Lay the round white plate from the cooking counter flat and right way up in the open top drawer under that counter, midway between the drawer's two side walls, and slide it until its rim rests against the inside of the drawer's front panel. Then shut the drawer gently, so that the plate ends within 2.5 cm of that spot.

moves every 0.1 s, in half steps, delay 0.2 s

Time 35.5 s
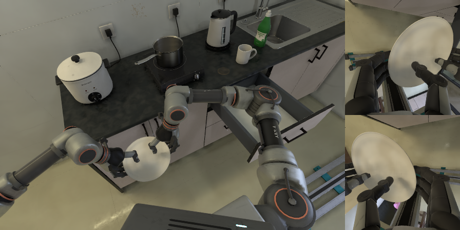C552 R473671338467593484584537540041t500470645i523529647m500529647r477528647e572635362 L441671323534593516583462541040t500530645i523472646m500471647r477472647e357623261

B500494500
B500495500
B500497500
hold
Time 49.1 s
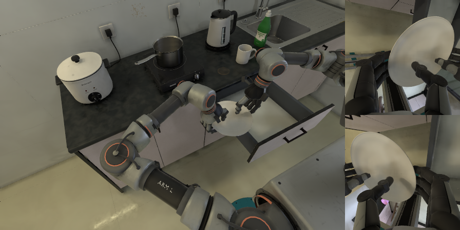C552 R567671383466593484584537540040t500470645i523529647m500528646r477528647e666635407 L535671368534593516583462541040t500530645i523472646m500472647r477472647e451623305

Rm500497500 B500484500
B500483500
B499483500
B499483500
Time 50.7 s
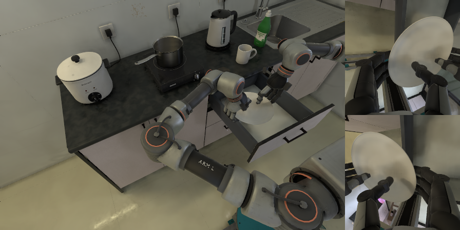C552 R594671396467593484584537540041t500470645i523529647m500529647r477528647e693635421 L562671381534593516583462541040t500530645i523472646m500472647r477472647e478623319

B500483500
B500483500
B500483500
B500484500
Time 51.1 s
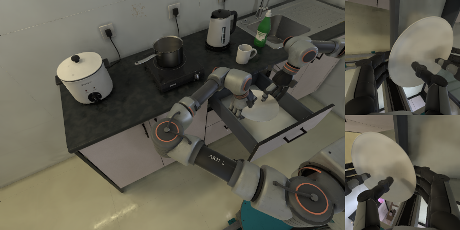C552 R601671400467593484584537540041t500470645i523529647m500529647r477528647e700635424 L569671384534593516583462541040t500530645i523472646m500472647r477472647e485623322

B500484500
B500484500
B499484500
B499484500
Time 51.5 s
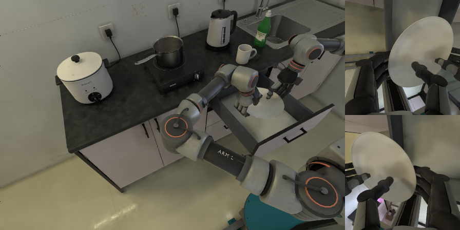C552 R608671403467593484584537540041t500470645i523529647m500529647r477528647e707635427 L576671388534593516583462541040t500530645i523472646m500472647r477472647e492623325

B501485500
B500485500
B499485500
Rm500496499 B500486500
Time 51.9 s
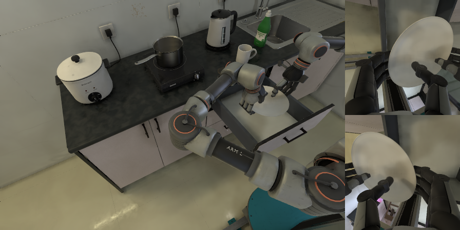C552 R614671406466593484584537541041t500470645i523529647m500529647r477528647e713635430 L583671390534593516583462541040t500530645i523472646m500472647r477472647e498623328

B500486500
B500486500
B500487500
Rm500496500 Lm500503498 B500487500
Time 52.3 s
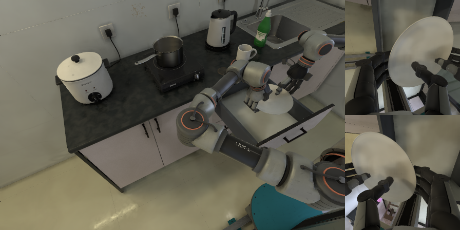C552 R620671408466593484584537540041t500470645i523529647m500528647r477528647e719635433 L588671393534593516583462541040t500530645i523472646m500472647r477472647e504623331

B500488500
Lm500503499 B500488500
Rm500496499 B500489500
B500489500
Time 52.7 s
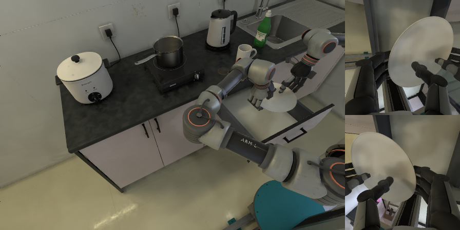C552 R625671411466593484584537540041t500470645i523529647m500528647r477528647e724635435 L593671396534593516583462541040t500530645i523472646m500472646r477472647e509623333

B500489500
Rm500497499 Lm500504500 B500490500
B500491500
B500491500
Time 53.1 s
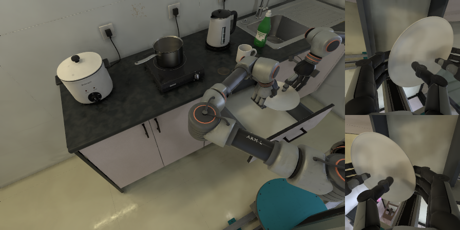C552 R630671413467593484584537540040t500470645i523529647m500528647r477528647e729635438 L598671398534593516583462541041t500530645i523472646m500471646r477472647e514623335

B500491500
B500492500
Lm500504499 B500493500
Rm500497499 B500493500
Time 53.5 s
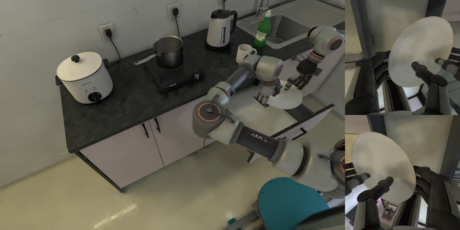C552 R633671415467593484584537540040t500470645i523529647m500528647r477528647e732635439 L601671400534593516583462541041t500530645i523472646m500471647r477472647e517623337

B500494500
B500495500
B500495500
Rm500497499 B500495500
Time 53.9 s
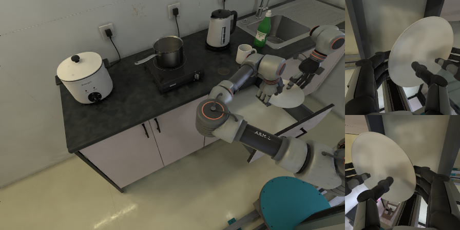C552 R636671416467593484584537540041t500470645i523529647m500528647r477528647e735635441 L604671401534593516583462541040t500530645i523472646m500471647r477472647e520623338

B500496500
B500497500
B500498500
B500498500
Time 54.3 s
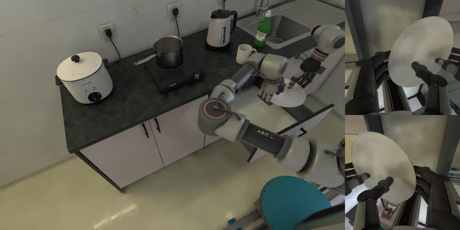C552 R638671417466593484584537540041t500470645i523529647m500528647r477528647e737635441 L606671402534593516583462541040t500530645i523472646m500471647r477472647e522623339

hold
hold
hold
hold
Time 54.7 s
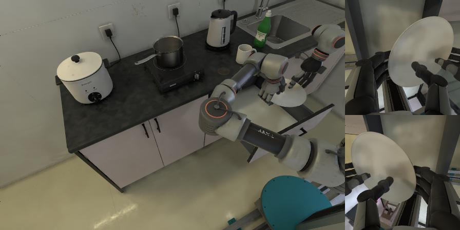C552 R639671417467593484584537540041t500470645i523529647m500528646r477528647e738635442 L607671402534593516583462541040t500530645i523472646m500471647r477472647e523623340

R500500500 L500500500m500504500
R500502500 L501502498
R500504500 L501504498
R498508499 L500508500
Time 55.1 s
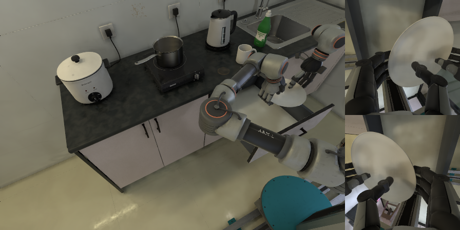C552 R638671417467593484584537541041t500470645i523529647m500528646r477528647e738635442 L607671402534593516583462541040t500530645i523472646m500471647r477472647e523623340

R500516500 L500516500m500504499
R500524500 L500524500
R500532500 L500532500
R500540500 L500538500
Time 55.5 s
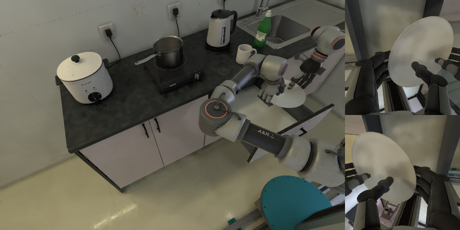C552 R638673418467593484584537541041t500470645i523529647m500529646r477528647e738637442 L607674402534593516583462541040t500530645i523472646m500472647r477472647e523624340

R500546500 L500546500m500504498
R500550500 L500552500
R501556498 L501556498
R501558498 L501558498
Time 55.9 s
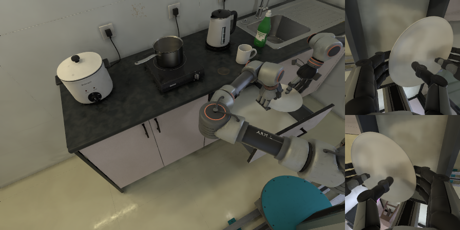C552 R638682418467593484584537541041t500470645i523529647m500529646r477528647e739641441 L607682402534593516583462541040t500530645i523472646m500472647r477472647e523629340

R500558500 L501556498
R500560500 L500556500e504522502
R501560498 L500558500m500503500
R499560497 L500560500
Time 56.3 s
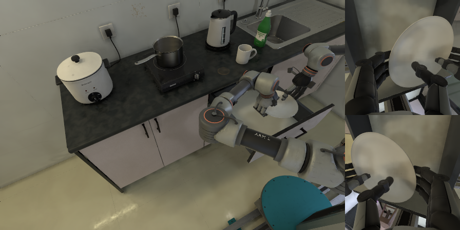C552 R638695418467593484584537540041t500470645i523529647m500529646r477528647e740648440 L607695402534593516583462541039t500530645i523472646m500472646r477472647e523636340

R499558497 L500560500
R500556500 L500558500m500503499
R500554500 L500556500
R501554498 L500554500
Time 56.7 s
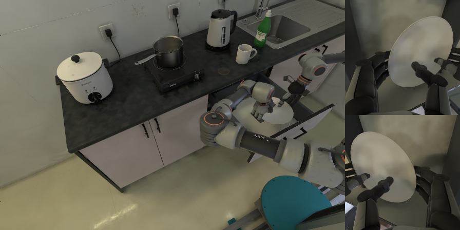C552 R638709417467593484584537541041t500470645i523529647m500529646r477528647e740654438 L607709402534593516583462541040t500530645i523472646m500471647r477472647e524642340

R500550500m500496500 L500550500
R501544503 L503546499
R501540503e499512497 L502540501
R500536500 L500534500m500504500e504512505
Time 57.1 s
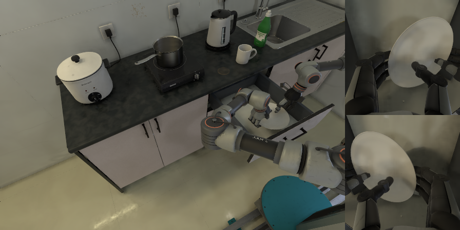C552 R638721417467593484584537541041t500470645i523529647m500529647r477528647e740660436 L607721402534593516583462541041t500530645i523472646m500471646r477472647e525649340

R500530500m500496499 L501530498
R501524498 L501526498
R499518497 L501520498
R499514497 L502512501m500504499
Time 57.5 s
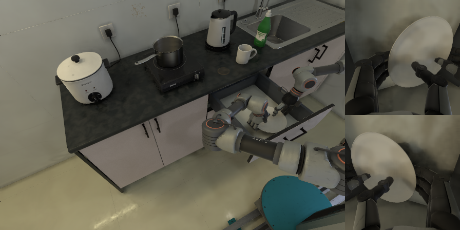C552 R638730418467593484584537541041t500470645i523529647m500529647r477528647e740663435 L607729402534593516583462541041t500530645i523472646m500471647r477472647e526652340

R500510500 L502508501
R500506500 L500506500
hold
hold
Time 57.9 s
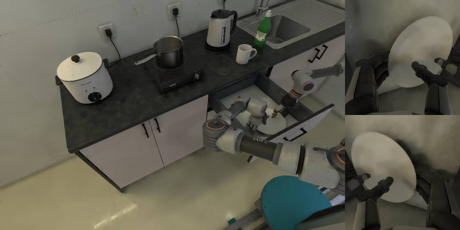C552 R639733417467593484584537540041t500470645i523529647m500529647r477528647e739665435 L607733402534593516583462541041t500530645i523472646m500471647r477472647e527654341

Rm500496498 L500500500
hold
hold
Rm500496499
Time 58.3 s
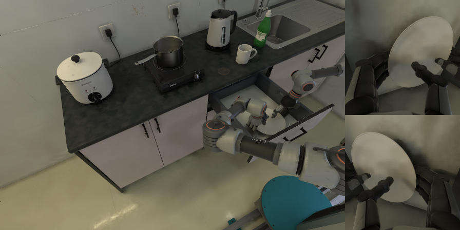C552 R638733417467593484584537540041t500470645i523529647m500528646r477528647e739665434 L607734402534593516583462541041t500530645i523472646m500471647r477472647e527655340

Lm500505498
R500500500
Rm500496500
R500502500 L500502500m500504499
R500504500 L500504500
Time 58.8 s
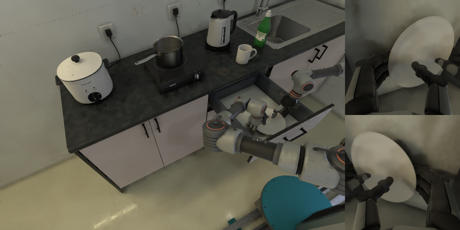C552 R638733417467593484584537540041t500470645i523529647m500528646r477528647e739665434 L607734402534593516583462541040t500530645i523472646m500472646r477472647e527655340

R500504500 L500504500
R500504500 L500504500m500503500
R501506498 L501506498
R501504498 L498504499
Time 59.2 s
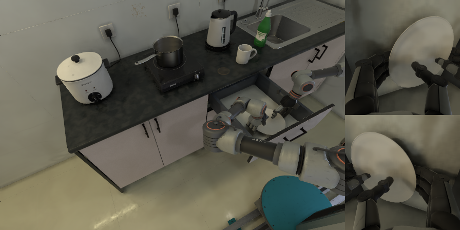C552 R639734418467593484584537540041t500470645i523529647m500528647r477528647e739665434 L607734402534593516583462541039t500530645i523472646m500472646r477472647e527655340

R500504500 L498504499
hold
R502502501 L500502500
Rm500497499 Lm500503499
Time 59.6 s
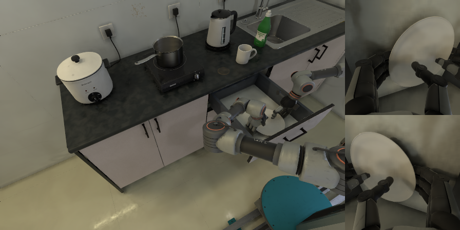C552 R639736418467593484584537540040t500470645i523529647m500528647r477528647e739666434 L607736402534593516583462542040t500530645i523472646m500472647r477472647e527656340

R503500499
Rm500498499 Lm500502499
R500500500
R500500500
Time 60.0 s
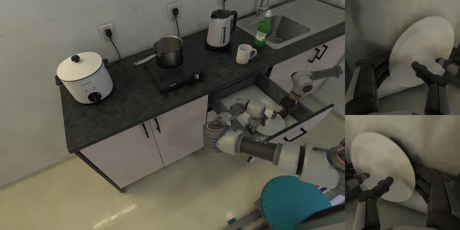C552 R639736418466593484584537540039t500470645i523529647m500527646r477528647e740666434 L607736402534593516583462542039t500530645i523472646m500473646r477472646e527656340

Rm500499500
Lm500501500
hold
R498500499r500501500 Lr500499500
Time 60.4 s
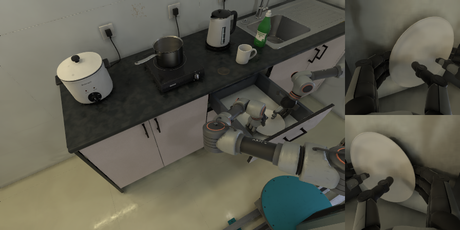C552 R639736418467593484584537540040t500470645i523528647m500527646r477528647e740666434 L607736402534593516583462541040t500530645i523472646m500472646r477472646e527656340

hold
L503500499
R499500497m500499499
R500500496 L505500496r500500501
R504500493 L505500491
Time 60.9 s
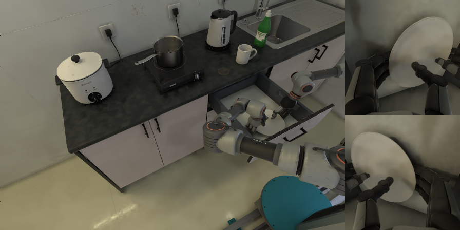C552 R639736417467593484584537540040t500470645i523528647m500528647r477528647e739666434 L607736402534593516583462541040t500530645i523472646m500472647r477471646e527656340

R507500488m500498500 L506500489
R508500486 L507500488r500499500
R508500486 L508500486r500499500
R506500485 L508500484
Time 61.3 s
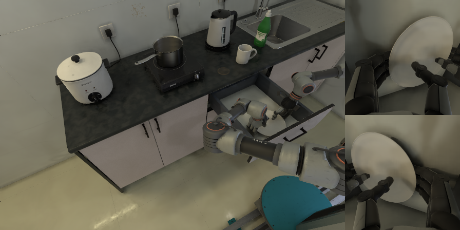C552 R640736416467593484584537541041t500470645i523528647m500529646r477528646e740666434 L608736400534593516583462541040t500530645i523472646m500471647r477472647e527656340

R505500487m500498500 L506500485
R507500488 L505500487
R507500488 L507500488
R506500489m500498500 L506500489r500499499
